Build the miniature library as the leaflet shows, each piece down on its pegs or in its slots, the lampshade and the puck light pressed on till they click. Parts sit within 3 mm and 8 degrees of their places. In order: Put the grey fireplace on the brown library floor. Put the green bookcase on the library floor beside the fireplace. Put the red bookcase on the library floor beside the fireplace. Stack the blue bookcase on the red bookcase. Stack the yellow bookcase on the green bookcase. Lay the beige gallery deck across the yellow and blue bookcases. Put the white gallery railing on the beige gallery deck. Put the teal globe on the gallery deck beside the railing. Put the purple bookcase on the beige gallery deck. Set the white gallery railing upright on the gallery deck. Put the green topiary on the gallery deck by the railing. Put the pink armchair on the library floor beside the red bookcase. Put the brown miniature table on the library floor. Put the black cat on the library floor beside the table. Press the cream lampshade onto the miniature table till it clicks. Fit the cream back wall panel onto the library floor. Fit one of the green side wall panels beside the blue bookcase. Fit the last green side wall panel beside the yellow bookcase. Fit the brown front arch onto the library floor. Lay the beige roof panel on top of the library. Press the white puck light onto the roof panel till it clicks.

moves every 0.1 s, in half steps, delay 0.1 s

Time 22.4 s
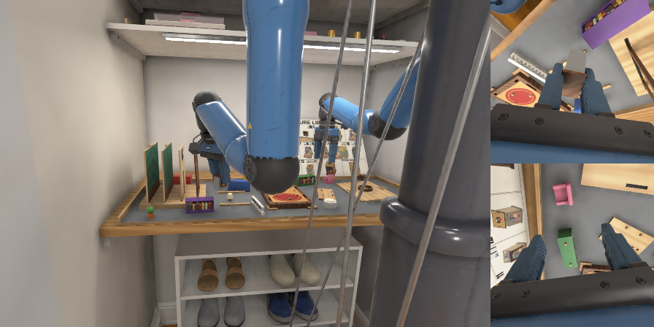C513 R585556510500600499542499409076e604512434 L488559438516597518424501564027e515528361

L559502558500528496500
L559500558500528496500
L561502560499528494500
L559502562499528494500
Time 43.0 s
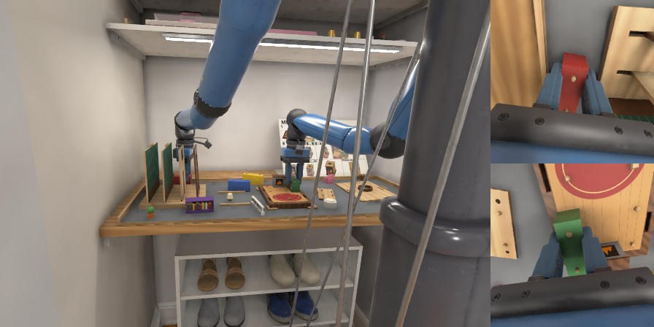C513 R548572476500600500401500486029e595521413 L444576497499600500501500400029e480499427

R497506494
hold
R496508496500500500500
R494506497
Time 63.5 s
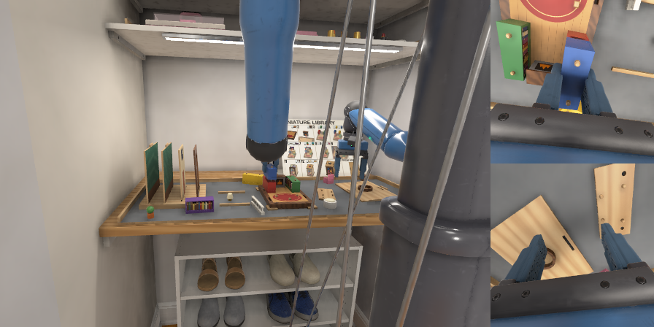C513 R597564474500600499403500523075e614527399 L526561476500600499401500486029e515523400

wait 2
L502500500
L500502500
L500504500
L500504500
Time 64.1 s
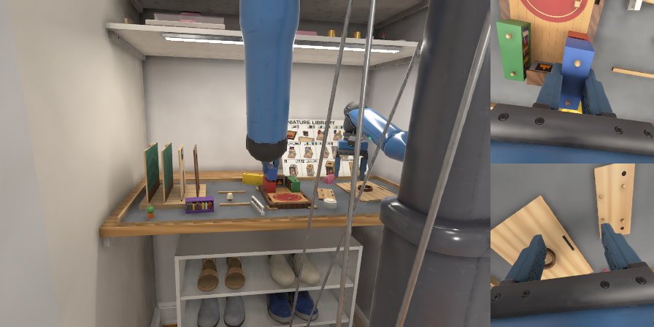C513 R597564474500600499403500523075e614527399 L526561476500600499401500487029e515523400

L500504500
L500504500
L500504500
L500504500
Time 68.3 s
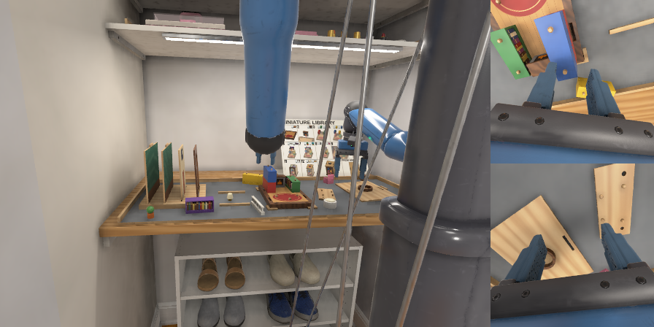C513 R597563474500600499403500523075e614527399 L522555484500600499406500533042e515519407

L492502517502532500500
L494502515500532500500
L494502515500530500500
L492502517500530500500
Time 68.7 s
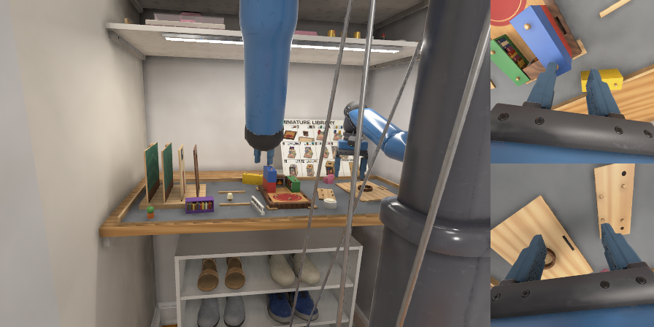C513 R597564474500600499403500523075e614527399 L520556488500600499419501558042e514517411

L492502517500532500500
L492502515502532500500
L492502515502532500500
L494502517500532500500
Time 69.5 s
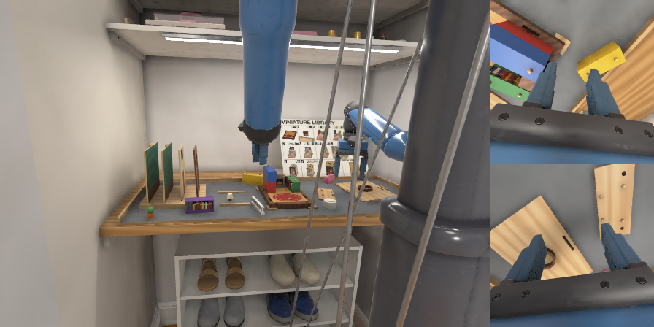C513 R597564474500600499403500523075e614527399 L517557495500600499454501589042e513514416

L494500515502532500500
L494502515500532502500
L494504515500532502500
L494502515500532500500
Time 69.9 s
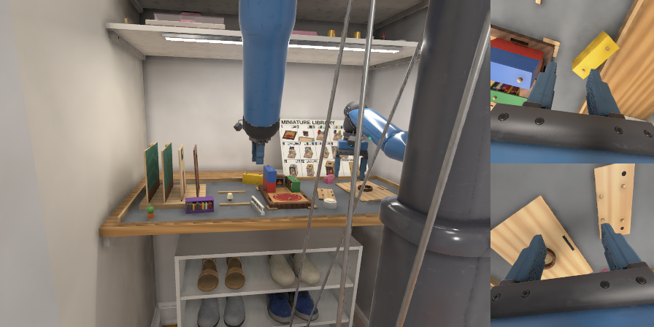C513 R597563474500600499403500523075e614527399 L515557498500600500477500597042e513512419

L492500517500532500500
L492502517500530500500
L494506517500530500500
L492516519502532500500
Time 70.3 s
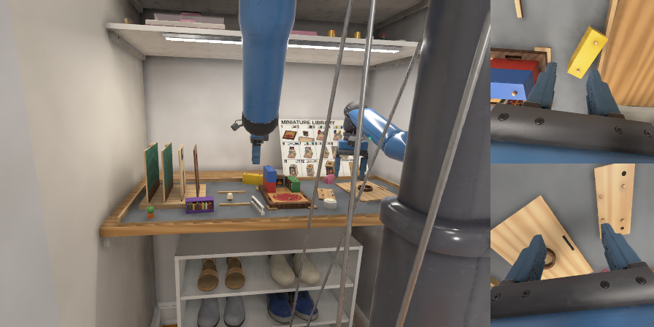C513 R597564474500600499403500523075e614527399 L514558502500600499501501600042e512510423

L492530517502532500500
L492546519500530500500
L494556519500524500500
L497558510500512500500
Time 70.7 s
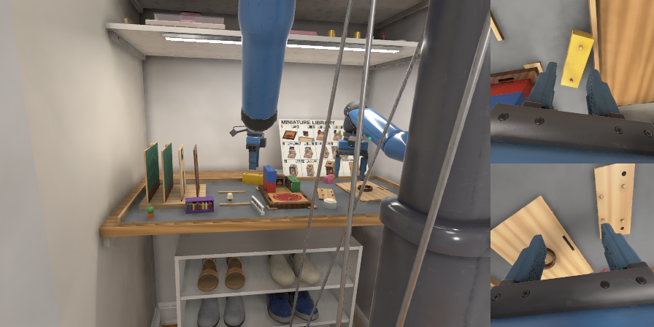C513 R597563474500600499403500523075e614527399 L512568507500600499527501596042e511506427

L500550504
L500534500502500500500
L500520500
hold
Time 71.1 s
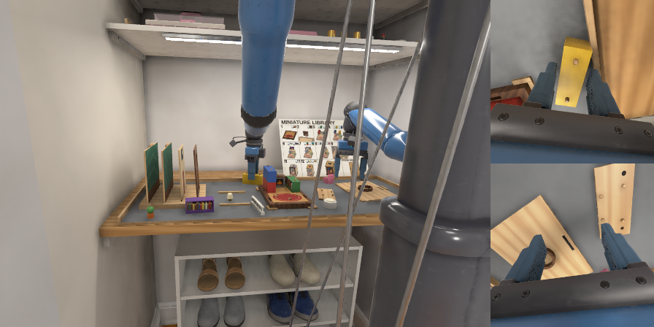C513 R597564474500600499403500523075e614527399 L512576507500600500528500596042e511505428

hold
hold
hold
L500500498500500500495
hold
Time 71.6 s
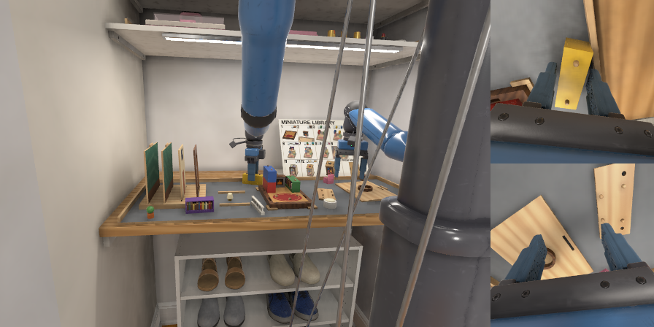C513 R597564474500600499403500523075e614527399 L512577507500600500528500596042e511505428

hold
hold
L500500500500500500495
hold
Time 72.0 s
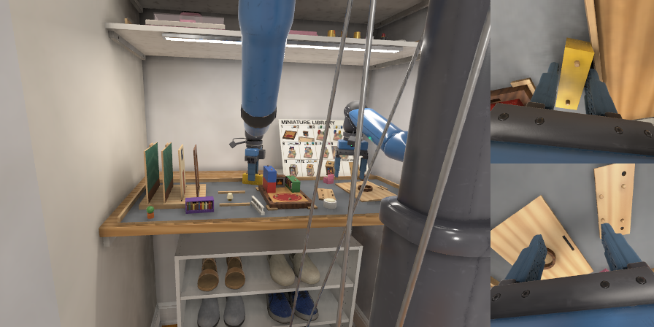C513 R597564474500600499403500523075e614527399 L512577507500600500528500596032e511505428

L500498500500500500495
hold
L500500500500500500495
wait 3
L504486498
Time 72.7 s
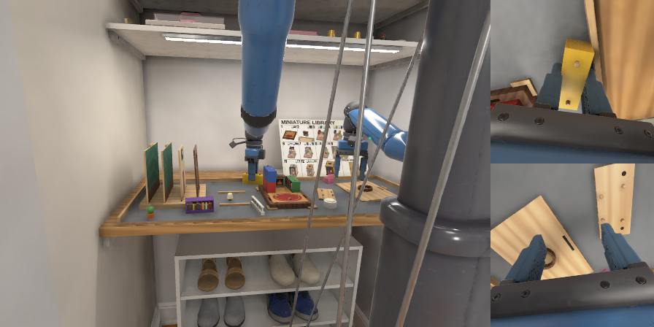C513 R597564474500600499403500523075e614527399 L512577507500600500528500596029e511505428

L506472497
L511460495
L515452494500496500500
L520460496500484500500
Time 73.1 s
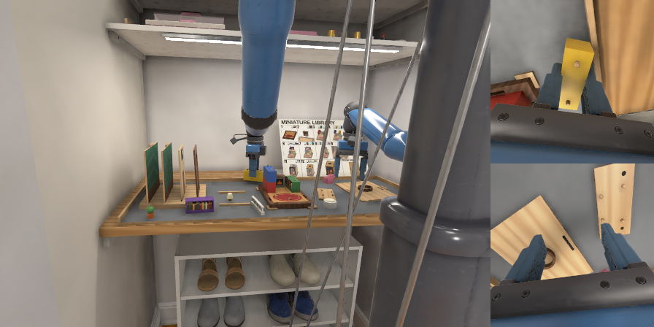C513 R597564474500600499403500523075e614527399 L513572507500600500528500596029e512506427

L522474496500472500500
L524486495500468500500
L524490497498466500500
L522490498498466500500
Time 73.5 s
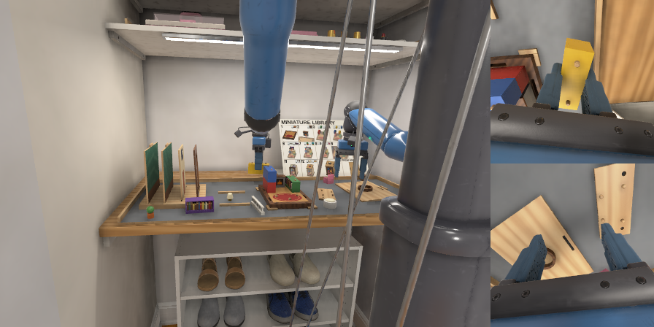C513 R597564474500600499403500523075e614527399 L518565506500600500507500600029e514507426

L522490498500466500500
L522490496500466500500
L522490496500468500500
L524490495500468500500
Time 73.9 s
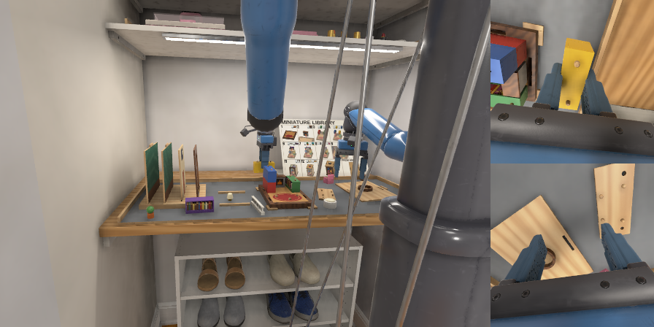C513 R597564474500600499403500523075e614527399 L523563505500600500483500599029e516507426

L524490495500466498500
L524490495500466498500
L524490495500468500500
L524490495500468500500
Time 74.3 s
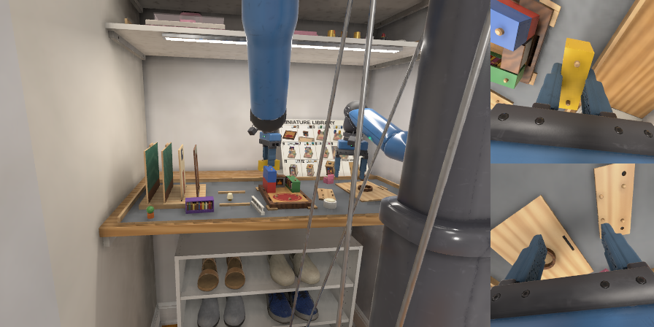C513 R597564474500600499403500523075e614527399 L528561504500600500458500591029e518507425

L524490495500466500500
L524490497500466500500
L524490497500468500500
L521492492500468500500
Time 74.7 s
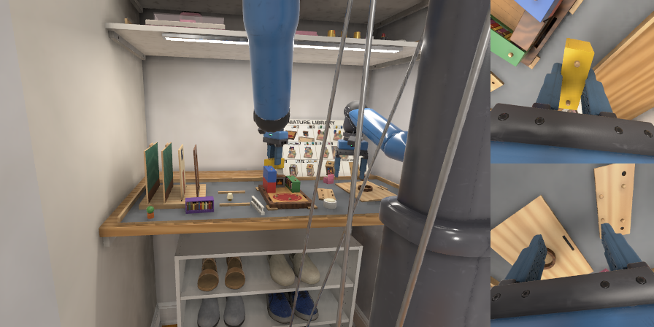C513 R597564474500600499403500523075e614527399 L534559504500600500434500575029e521507425

L519494488500466500500
L516496482500466500500
L514498478500468500500
L513498474500468500500
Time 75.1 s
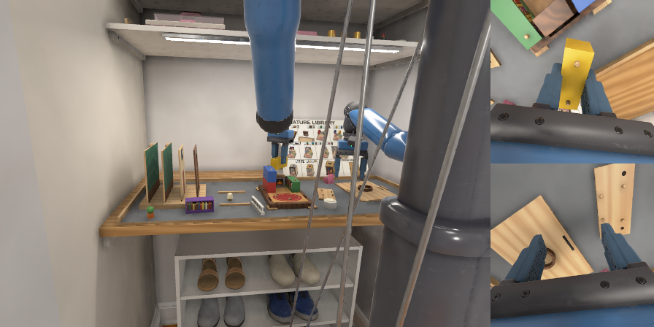C513 R597564474500600499403500523075e614527399 L538558501500600500419500558029e522508423

L513498474500466500500
L515500474500466500500
L515500474500468500500
L516498476500468500500
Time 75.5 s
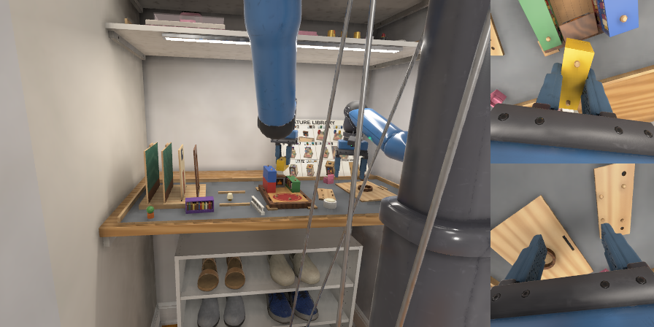C513 R597564474500600499403500523075e614527399 L541558496500600500406500535029e523512419

L516498476500466498500
L517500474500466498500
L515500474500468500500
L515500474500468500500
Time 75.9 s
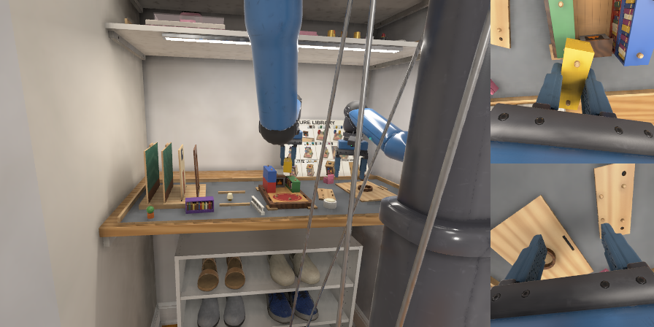C513 R597564474500600499403500523075e614527399 L545558489500600501400500506029e524515413

L515500474500468500500
L510504465500480500500
L506508459500492500500
L502508464
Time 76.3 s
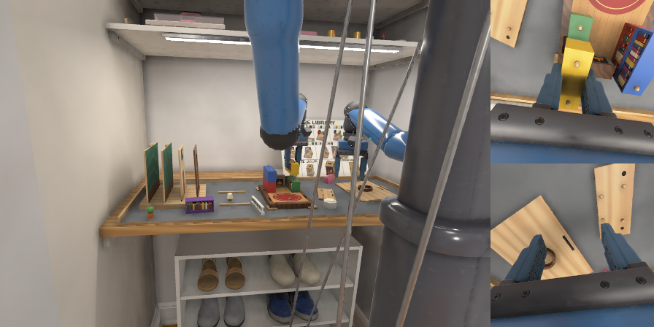C513 R597564474500600499403500523075e614527399 L547558484500600501401500488029e524517409

L501504476
L501502488
hold
hold
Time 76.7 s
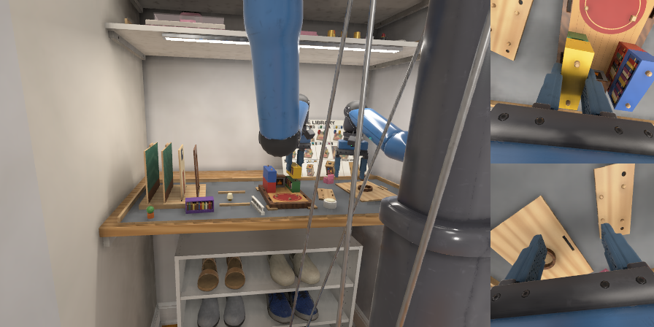C513 R597563474500600499403500523075e614527399 L548559478500600501401500487029e523520404

L500500500500498500500
hold
L500498500
hold
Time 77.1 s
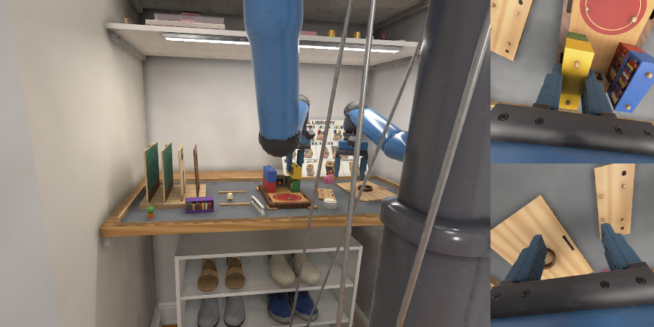C513 R597564474500600499403500523075e614527399 L548559478500600501401500486029e523520404

L498502502498500500500
L498504502
L498504504
L498504504
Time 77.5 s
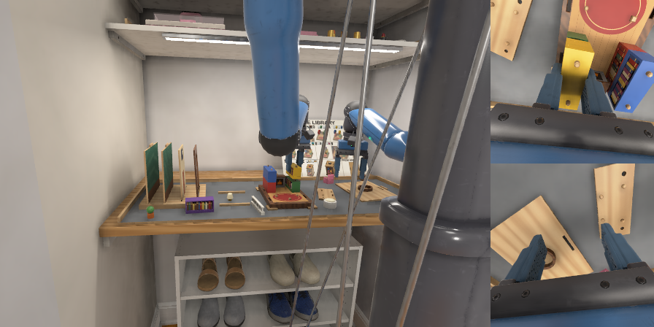C513 R597564474500600499403500523075e614527399 L548560478500600500401500486029e523520405

hold
hold
L500500498
hold
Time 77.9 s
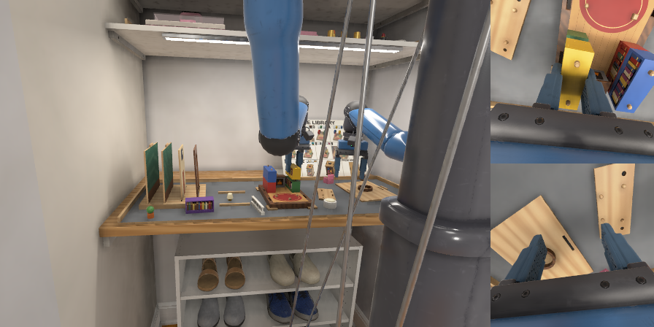C513 R597564474500600499403500523075e614527399 L547561479500600500401500486029e523520405

hold
L500502500
L500504500
L500504500
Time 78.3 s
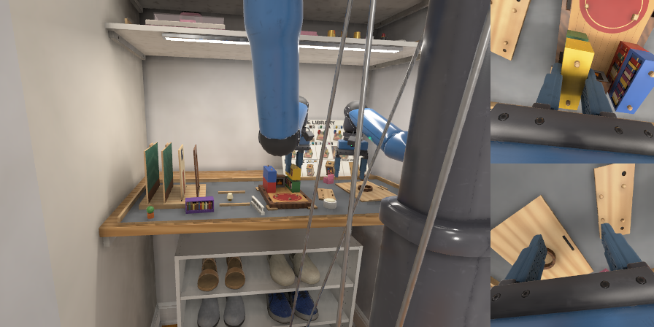C513 R597564474500600499403500523075e614527399 L547561479500600500401500486029e523520405

L500504500
hold
L500502500
L500504500
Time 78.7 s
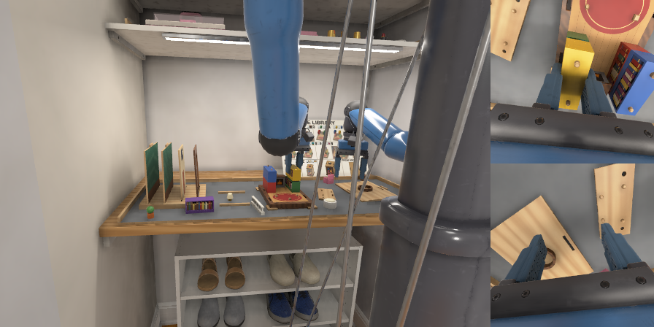C513 R597563474500600499403500523075e614527399 L547562479500600500401500486029e523520405

hold
hold
L498500500500500500500
L498502500
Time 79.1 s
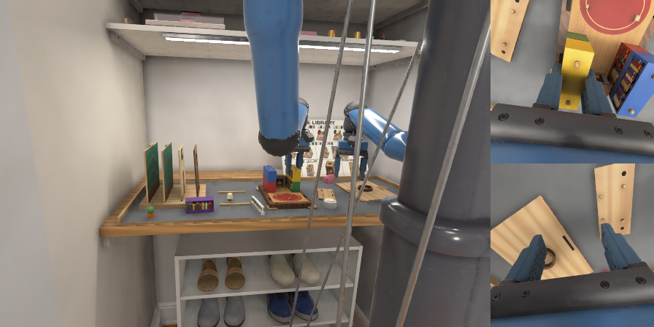C513 R597564474500600499403500523075e614527399 L547562479500600500401500486029e523520404

L500504500
L500506500
hold
hold
L500500500500500500500
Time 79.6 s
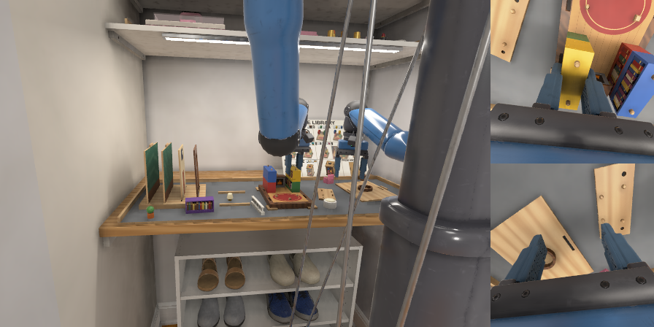C513 R597563474500600499403500523075e614527399 L547562479500600500401500486029e523520404

hold
hold
hold
hold
hold
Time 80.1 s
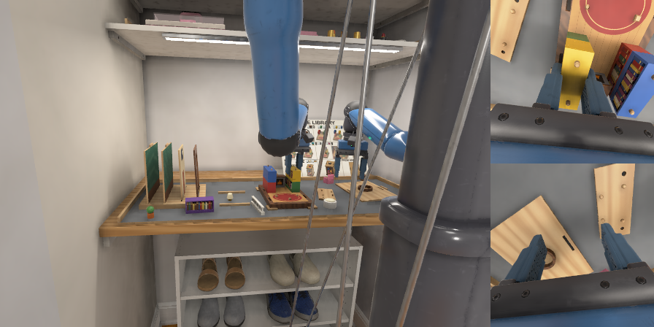C513 R597563474500600499403500523075e614527399 L547562479500600500401500486029e523520404

hold
hold
L500500500500500500514
hold
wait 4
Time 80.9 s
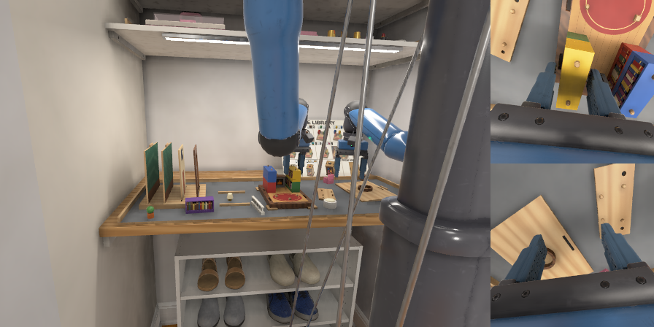C513 R597564474500600499403500523075e614527399 L547563479500600500401500486043e523520404

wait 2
R500498500 L500496500
R500488500e500488498 L500486500e500488500
R500472500e500472498 L500472500e500472500
R500460500e500462498 L500460498e500462500
R500456498e500460500 L500458498e500460500
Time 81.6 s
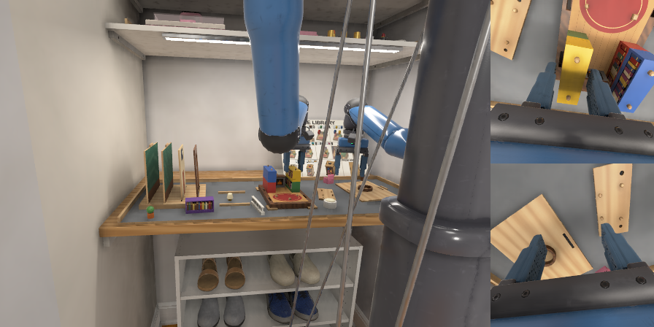C513 R597560474500600499403500523075e614524400 L547559479500600500401500486043e523517404

R500464498e500460498 L500464498e500460500
R500480500 L500478498
R500494500 L500494500
hold
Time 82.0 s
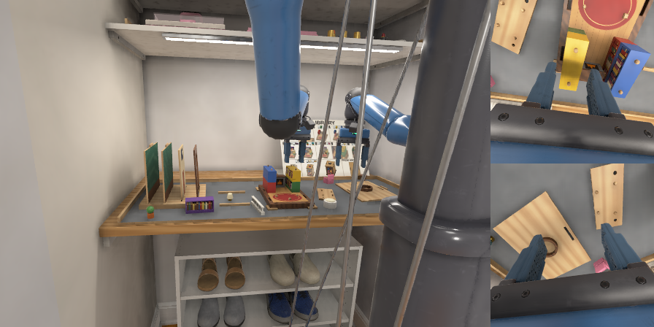C513 R597553474500600499403500523075e614517399 L547552478500600500401500486043e523509404

hold
hold
hold
R494504499 L495500489
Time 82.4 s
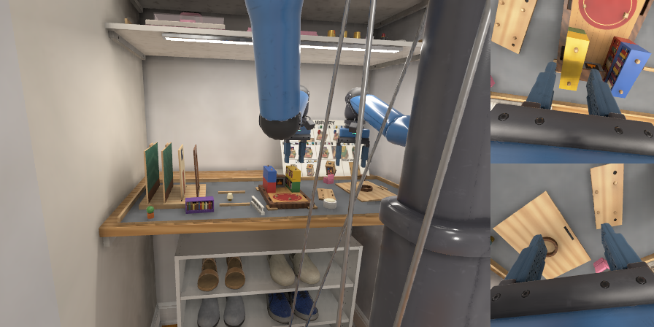C513 R597553474500600499403500523075e614517400 L547552479500600500401500486043e523510404

R488510499 L487500475502498500500
R482518500 L480502460506496501500
R476524501 L474506447508496501500
R470530501 L469508435508494501500
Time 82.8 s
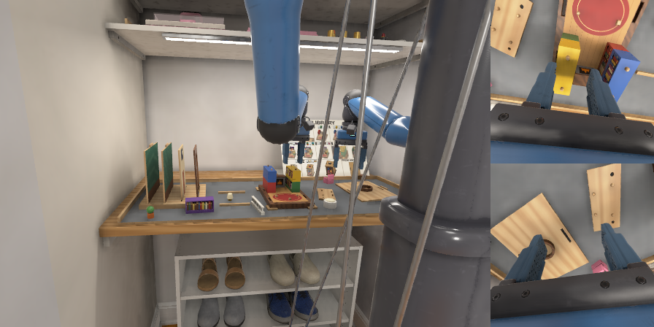C513 R594556474500600499403501523075e613517400 L544552472500600503401500484043e520514394

R466534504502498500503 L464508427508494501500
R466536504 L458516430506494501500
R466536502 L451524435502494502500
R466536504 L445532442496494500500
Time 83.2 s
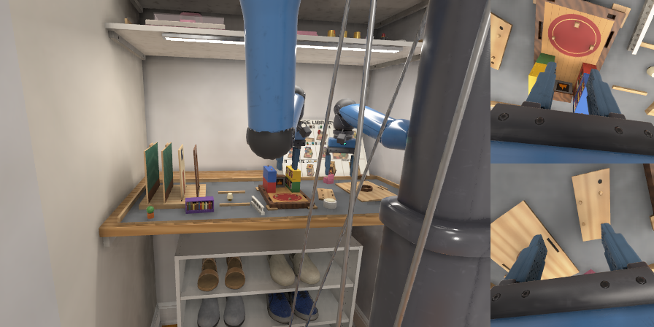C513 R587564475501600500402501522077e612517400 L536555457499600509402501480043e513518376

R468538503500498502495 L442538446492492499500
R472540503 L440540448492492499500
R478540502 L440540450492494499500
R486538502502500500505 L447534457494494499500
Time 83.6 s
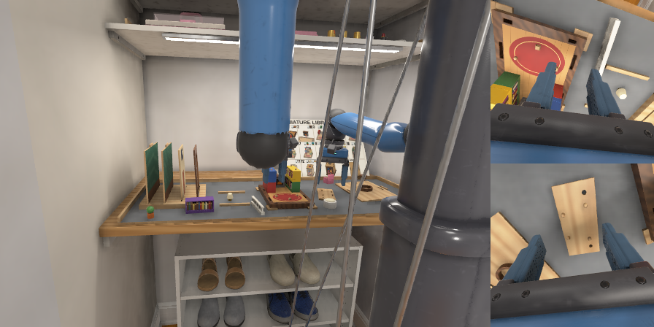C513 R580573476500600500402500521078e610516402 L522564445499600504403500475043e510518363

R492534499 L458526466496496498500
R496524498 L471518477496498500500
R500516498 L483510488496498500500
L491504495
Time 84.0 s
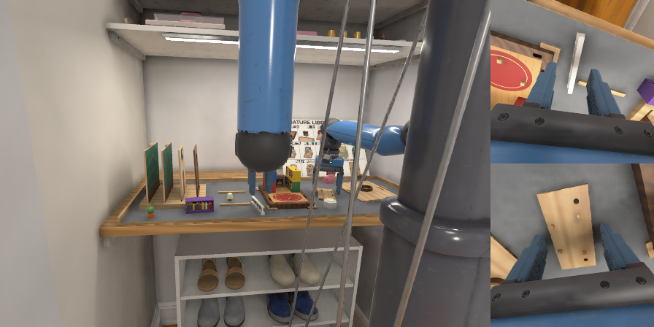C513 R578579475501600500402500521073e609516402 L515569438501600500404501472043e510518359

hold
L500500500
hold
hold
hold
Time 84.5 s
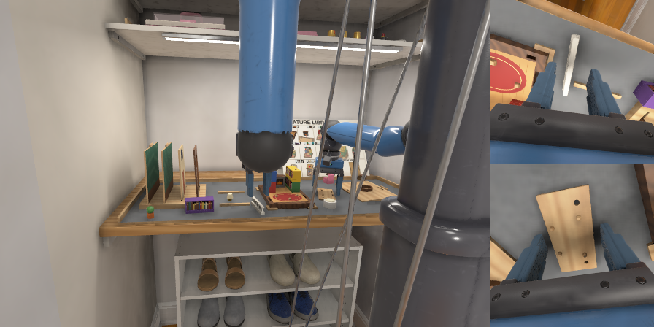C513 R578580475500600501402500521073e610516402 L513569438500600499404500472043e511518358

R500500500498500500503 L500502502500500500495
R500502500498500500496 L500506504
L500510504
R500504500500500500495 L500514504502498502500
L501516506502498502495
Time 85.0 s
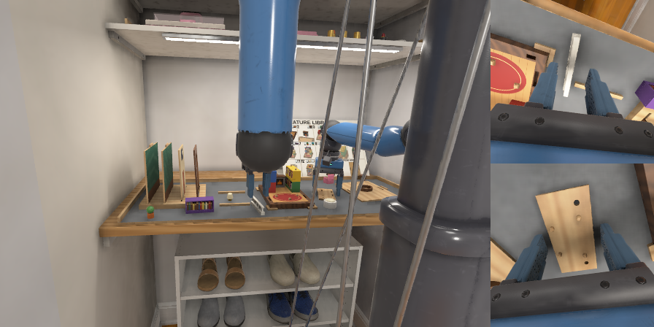C513 R578581475500600500402500521068e609516402 L513571438500600500404500471038e511518359

R502502500 L501520506
L499520506500500500495
R500502500 L498520504
L500520502500500500496
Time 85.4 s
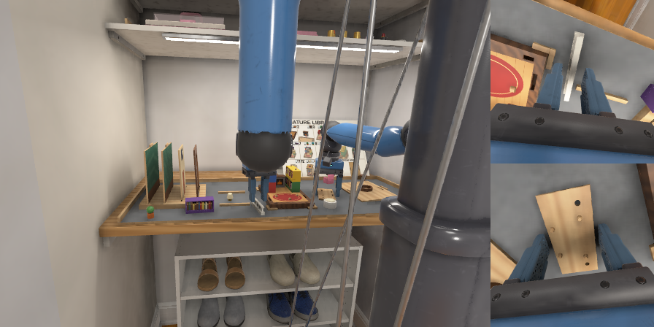C513 R579581475500600500402500521068e609516402 L513575440500600500404500471028e511518360

R498500500500500502503 L500520502
L500516502
L500512502
L500508500
